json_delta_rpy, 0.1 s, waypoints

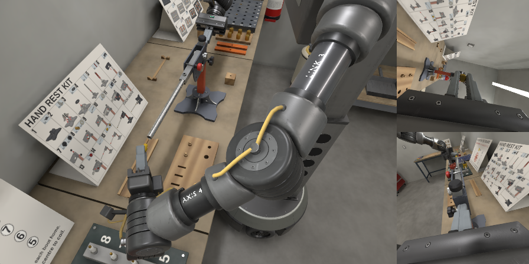R 382 -55 264, 22 88 -42, 97 -24 0, 0. L 500 431 250, 26 -96 3, 1 4 100, 16. Base. Camera 329 781 771, 5 -64 -77, -100 -9 1

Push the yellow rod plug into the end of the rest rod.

{"right": {"position": {"x": 0.3, "y": -0.3, "z": -0.1}, "rotation": {"roll": 0.0, "pitch": 0.2, "yaw": 0.1}}, "left": {"position": {"x": -0.1, "y": -7.8, "z": 0.1}, "rotation": {"roll": 0.1, "pitch": -0.2, "yaw": 0.3}, "grip": 0.06}, "base": {"forward": 0.8, "left": 0.0, "turn_left": 0.0}}
